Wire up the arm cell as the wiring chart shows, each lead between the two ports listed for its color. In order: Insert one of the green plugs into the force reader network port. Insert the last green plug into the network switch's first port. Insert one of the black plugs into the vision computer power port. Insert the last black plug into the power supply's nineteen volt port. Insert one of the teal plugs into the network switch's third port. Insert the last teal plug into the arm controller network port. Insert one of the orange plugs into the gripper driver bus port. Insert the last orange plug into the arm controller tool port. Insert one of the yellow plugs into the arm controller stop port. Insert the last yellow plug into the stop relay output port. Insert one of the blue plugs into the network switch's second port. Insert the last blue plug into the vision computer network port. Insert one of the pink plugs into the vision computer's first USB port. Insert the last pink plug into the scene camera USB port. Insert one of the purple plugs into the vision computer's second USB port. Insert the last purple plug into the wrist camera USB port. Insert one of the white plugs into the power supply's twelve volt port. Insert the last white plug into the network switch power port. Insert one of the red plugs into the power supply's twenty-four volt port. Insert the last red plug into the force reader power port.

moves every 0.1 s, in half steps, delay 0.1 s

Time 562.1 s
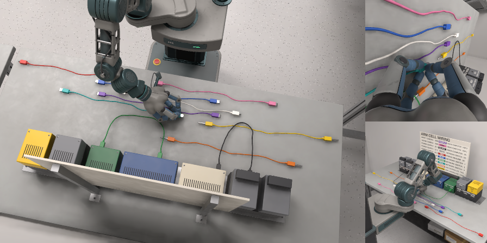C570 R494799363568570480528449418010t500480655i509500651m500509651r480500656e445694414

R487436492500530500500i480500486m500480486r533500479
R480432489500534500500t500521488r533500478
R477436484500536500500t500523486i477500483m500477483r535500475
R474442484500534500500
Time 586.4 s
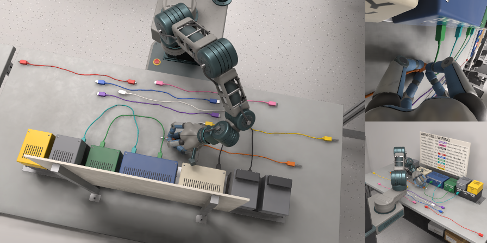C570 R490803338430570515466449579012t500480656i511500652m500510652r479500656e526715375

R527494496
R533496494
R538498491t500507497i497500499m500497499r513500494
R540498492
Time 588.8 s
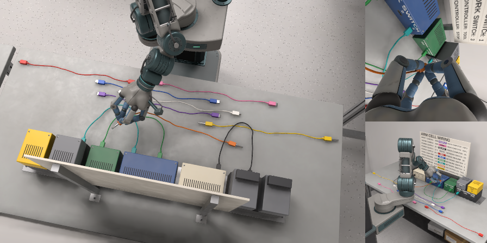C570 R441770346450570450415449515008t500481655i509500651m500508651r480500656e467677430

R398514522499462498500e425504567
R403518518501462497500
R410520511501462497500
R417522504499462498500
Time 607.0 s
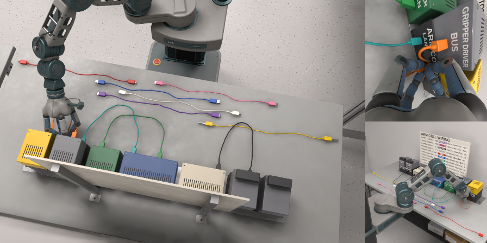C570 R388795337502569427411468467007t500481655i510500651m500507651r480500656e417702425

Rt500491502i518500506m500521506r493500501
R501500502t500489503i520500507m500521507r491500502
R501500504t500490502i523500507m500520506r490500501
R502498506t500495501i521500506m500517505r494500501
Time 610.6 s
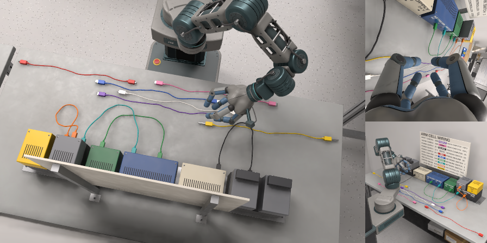C570 R530769353429570494446450568040t500470658i530500657m500529658r471500657e550695400

R552582501503524501500e583570469
R529592499501522502500e554568470
R509590499500516500500
R498574501501510497500
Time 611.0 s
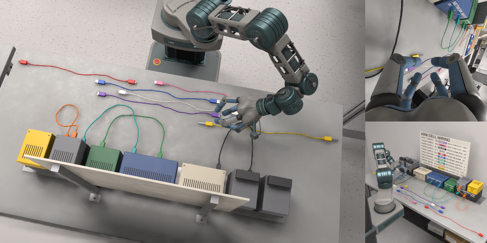C570 R537788353427569506458449575040t500470658i530500657m500529658r471500657e563709394

R493554500501506497500
R496528501
R499510498499500498500
hold
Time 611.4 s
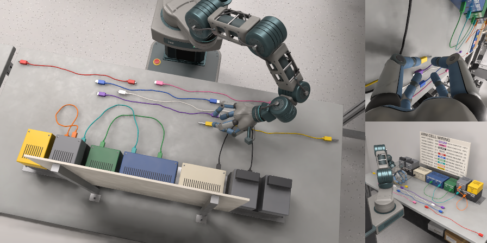C570 R537796354428569509460449576040t500470658i530500657m500529658r471500657e563712392

R500498500
R497498499
R488500501
R478504500500502500500
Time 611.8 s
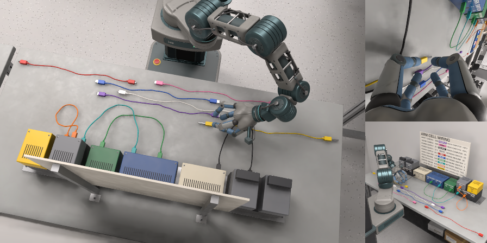C570 R536796354428569508460449576040t500470658i530500657m500529658r471500657e562711392

R471510501
R468514500
R472514502
R480516502
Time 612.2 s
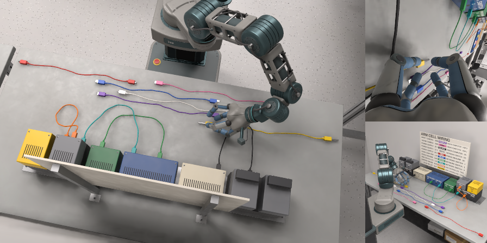C570 R529799354428569509461449576040t500470658i530500657m500529658r471500657e558708390

R487514502
R493512500499502498500
R497508495
R498504490
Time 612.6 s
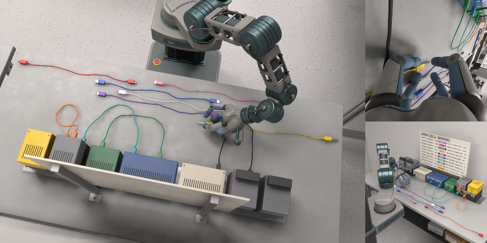C570 R527801354429570509461449577040t500470658i530500657m500529658r471500657e557709389

R498502487
R498504490
R499504496
R501506502
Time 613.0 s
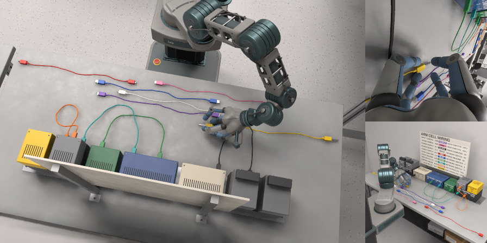C570 R527802351429570510461449577040t500470658i530500657m500529658r471500657e557710388

hold
R499502503
hold
Rt500504500i495500500m500494500r504500501
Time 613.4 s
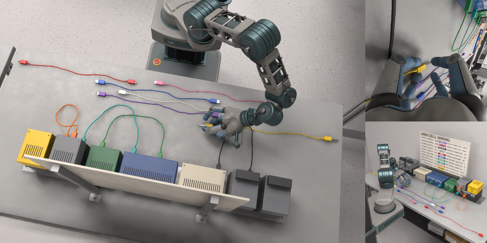C570 R527803352429570509461450577039t500471657i530500657m500529658r472500657e557710388

hold
Rt500504500i495500500m500494500r504500500
R500500500t500505500i495500500m500495500r505500500
Rt500501500i499500500m500498499r502500499
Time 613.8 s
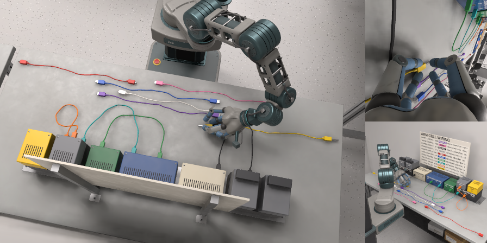C570 R527803352429570509461450577027t500476657i524500657m500523658r476500658e557710388

Rt500510495i484500492m500483492r517500492
Rt500519489i471500483m500470482r531500482
Rt500524487i466500478m500466478r536500477
Rt500524487r536500476
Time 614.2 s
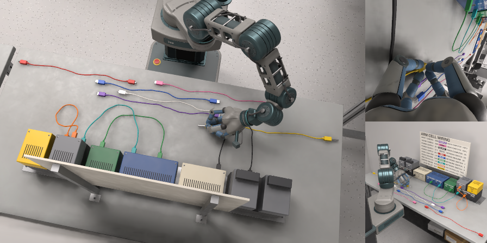C570 R527803352429570509461450577009t500480655i510500651m500508651r481500656e557710388

Rt500523487i477500484m500478484
Rt500522488i478500485m500479485r534500477
Rt500521488i479500486m500481486r533500478
Rt500520489i480500486r532500479
R498496501500498500500t500521488i478500485m500480485r534500478
R496484501500492500500t500523487i477500483m500478483r536500476
R488468501500486500500i476500483m500477483r536500475
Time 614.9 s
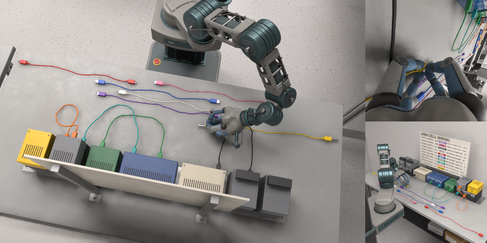C570 R527802352429570509460449576008t500480655i510500651m500507651r481500656e557709389

R466456504500480500500
R441450507500474500500
R418454511500472500500
R403462511500474500500
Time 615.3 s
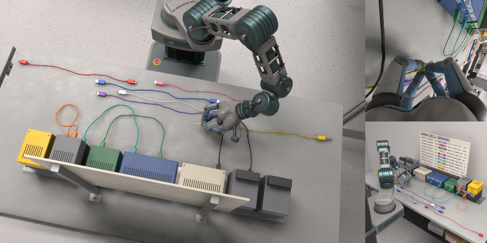C570 R518793353429570496447450569008t500480655i510500651m500507651r481500656e548695396

R394472512501476502500
R393478514501478502500
R391482515500478500500
R398486515500482500500
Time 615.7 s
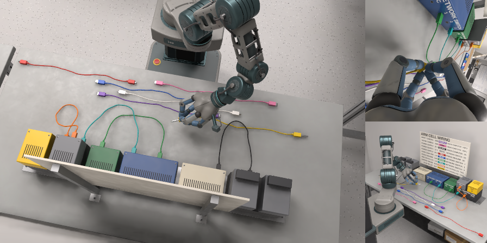C570 R495787355430570484436449558008t500480655i510500651m500507651r481500656e531684402

R428492511500488500500
R460496506500494500500
R478498503500496500500
R478498503
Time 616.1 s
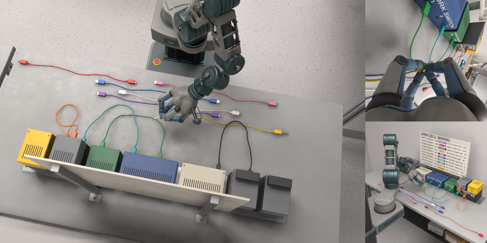C570 R481785357432570478431450552008t500480655i510500651m500507651r481500656e522681404

R477498502500498500500e493496505
R480498499502496499500e510498508
R481498504501496502500e521498512
R476496507498496501500e512500514
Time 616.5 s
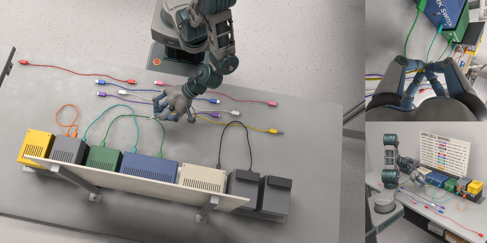C570 R477785357433571477430450550008t500480655i510500651m500507651r481500656e523681406

R473496507498496501500e498498511
R460496506500494500500e487496514
R435498508502490499500e475496520
R414496513500488500500e464494525
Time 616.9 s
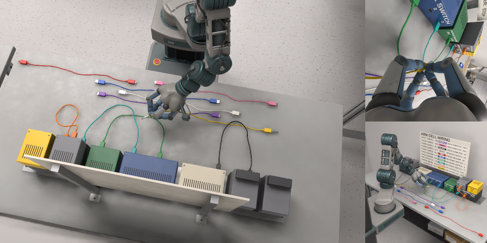C570 R469785358434570474428450547008t500480655i510500651m500507651r481500656e520680409

R399494516500488500500e453492527
R393494518500486500500e445492526
R390494517500486500500e440492522
R389494519500486500500e438496516
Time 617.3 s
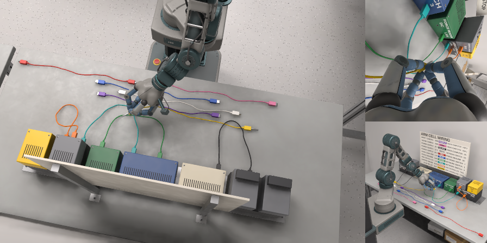C570 R447784361437570468424449540008t500480655i510500651m500507651r481500656e509679414

R389496516497486499500e436500513
R390498517497486499500e432504508
R389498516500486500500e427508504
R389498516500484500500e419512505
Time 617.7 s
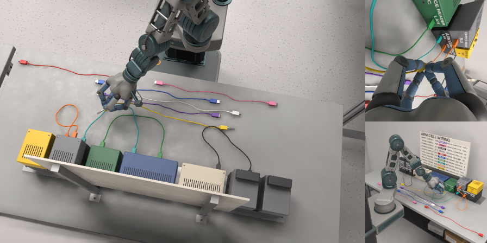C570 R423783365440570461420449533008t500480655i510500651m500507651r481500656e495679415

R389502516499484498500
R389502516499484498500
R389504511500482500500
R390506510500480500500
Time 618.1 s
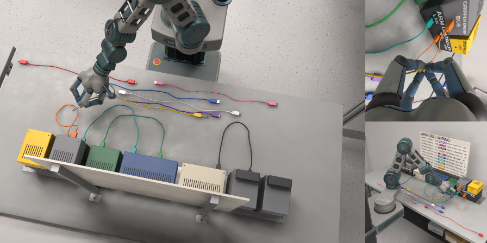C570 R399783368445570455417449523008t500480655i510500651m500507651r481500656e474683417

R389508509499478498500
R394510505499474498500
R411516494499468498500
R433522481499464498500
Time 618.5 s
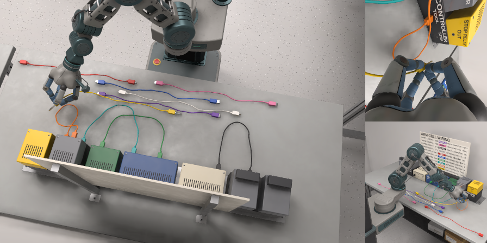C570 R376785369453571447414450508008t500480655i510500651m500507651r481500656e451690420

R467526467500462500500
R499528457500462500500
R520530448500464500500
R526528443500468500500
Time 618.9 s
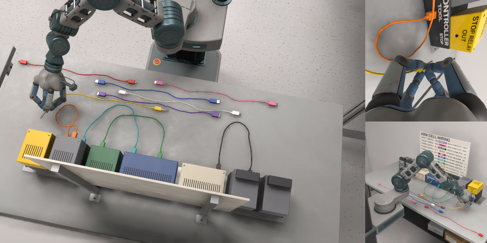C570 R371790362470571436415450484008t500480655i510500651m500507651r481500656e437698420

R521522446499474498500
R514516454499482498500
R505510475500492500500
hold
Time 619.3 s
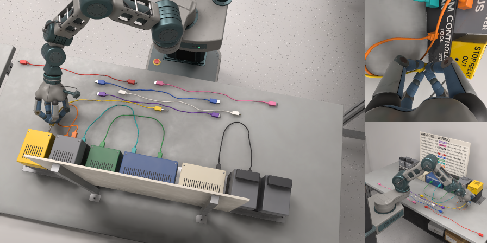C570 R375795351482571432419450470008t500480655i510500652m500507651r481500656e433702417

R500498500500500500500
hold
hold
R498498501
